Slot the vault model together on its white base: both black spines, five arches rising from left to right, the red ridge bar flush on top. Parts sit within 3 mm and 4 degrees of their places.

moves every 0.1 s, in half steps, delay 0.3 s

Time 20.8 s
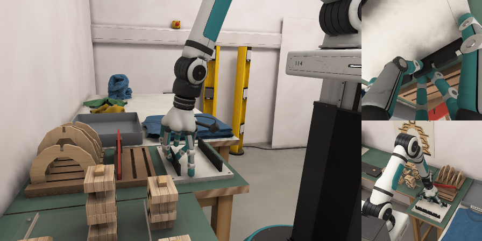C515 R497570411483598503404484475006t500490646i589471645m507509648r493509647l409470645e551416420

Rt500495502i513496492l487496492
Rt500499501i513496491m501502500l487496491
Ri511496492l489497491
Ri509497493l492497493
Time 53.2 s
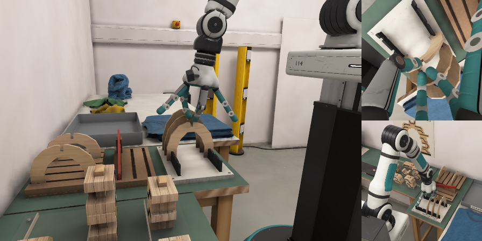C515 R510540419485599498476499597015t500484646i609464633m509513646r491513647l387463629e573392429

R405488451i503499498m501501500r499501500
R405490451
R405494453i504499496
R405498453i502499498
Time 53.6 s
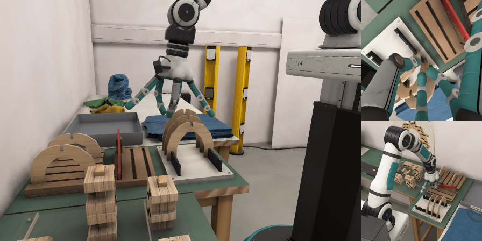C515 R490535409486599498476499597018t500483647i609465632m510514647r490514647l387463629e566398425

R405502453498500500500
R405504453
R412508456
R418510459
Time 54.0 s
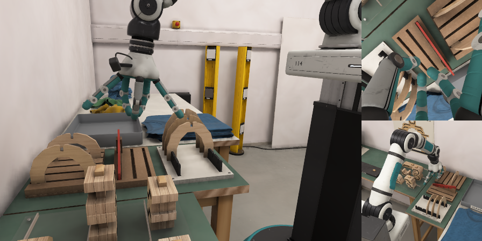C515 R469534398486599498476499597020t500482646i612464629m510515647r490514647l387463629e555410419

R427516463
R436520468
R447524474498500500500
R467530485
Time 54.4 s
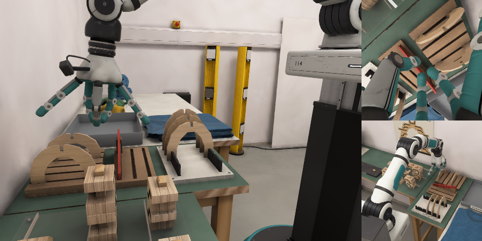C515 R449537387487599497476499597020t500482646i613463629m510515647r490514647l388463629e545429414

R485530494
R496514499
hold
hold
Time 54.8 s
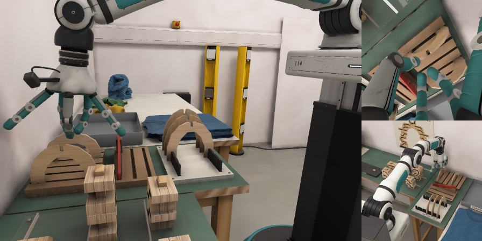C515 R437543381488599497476500597020t500482646i613463629m510515647r490514647l388463629e538450412

hold
R502506502500498502500
R502516502
R502522502
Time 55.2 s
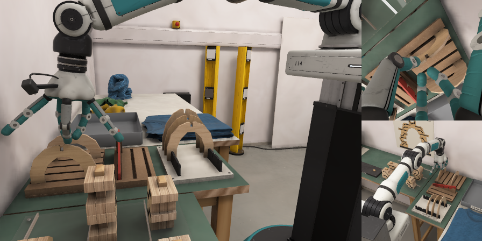C515 R437545381487599497476500597020t500482646i613463629m510515647r490514647l388463629e538452411

R502524502t500501500m499498500r501498500
R502522502t500505500m497496500r503496500
R502516502m497496500r503496500
R502508502t500505500m497496500r503495500
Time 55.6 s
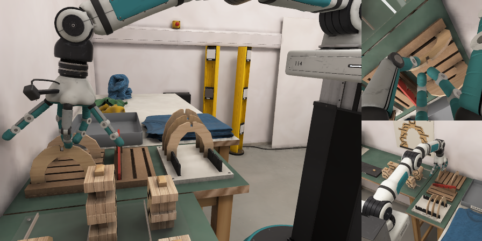C515 R437547381487599497475500597020t500482646i613463629m510515647r490514647l388463629e538454411

Rt500505500m497495500r504495500
Rt500505500m497495499r504495499
Rt500505500m496495499r505494500
R503498504t500506496m496495496r505494496
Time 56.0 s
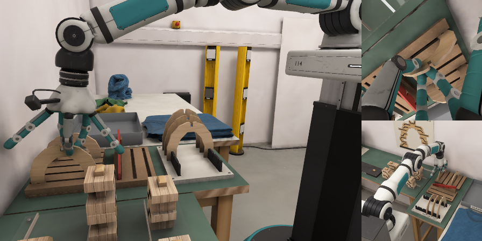C515 R437552381487599497475500597011t500487646i613463629m508511647r492511647l388463629e538457411

Rt500518487i497501503m489486488r511485487l502501502
R502490502t500529476i494502505m483478479r517477477l505502505
R502472502t500531474i494502505m481476477r518475475l507503506
R507456503i494502505l507502506
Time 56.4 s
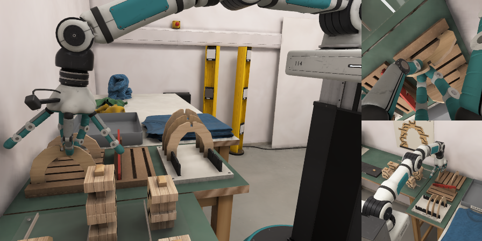C515 R437552381486599497475500597005t500490648i613463629m507508648r494508649l388463629e538456411

R517450507i494502505m482476477l506502505
R533450513i494502505l506502505
R552458522i494502504
R567464527i494502504
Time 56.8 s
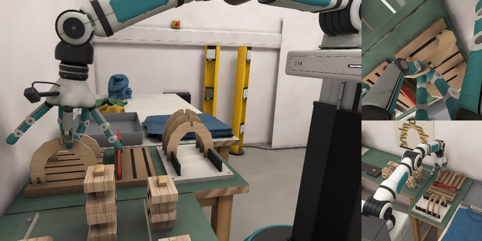C515 R437547381486599497475500597002t500492645i607465634m506507646r495507647l394466635e538452411

R582468531500500500500
R591470536t500529476i495502503r518476477l501500501
R595474537502500500500
R595480537502500500500
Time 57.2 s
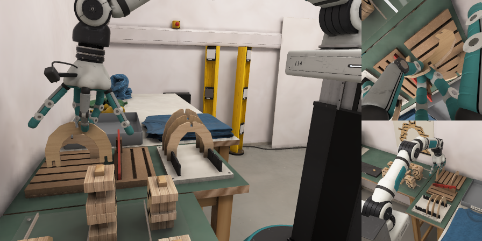C515 R447538385486599497475500597001t500492645i599467640m506507646r495507647l399467639e544431413

R595484537i497501502
R595486537
R595488537500500500500
R597490537
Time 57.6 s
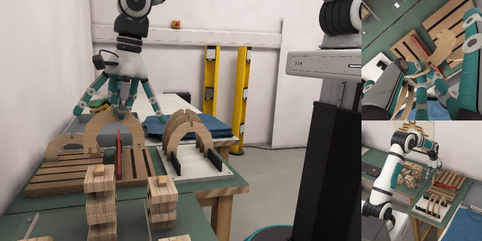C515 R467533392485599497475499597002t500492645i595469643m506507646r495507647l401468641e556410417

R597492537
R595498537
R593504537502500500500i501500499m482475476r517476477
R589508534
